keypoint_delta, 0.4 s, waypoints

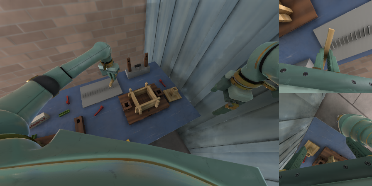R 328 353 193, 0 100 0, -34 0 -94, 110. L -184 485 440, 0 100 1, -97 0 23, 11. Base. Camera 615, 0 84 55, 100 0 0

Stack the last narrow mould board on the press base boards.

R500500500 L530490491517500506483500490 B500500500
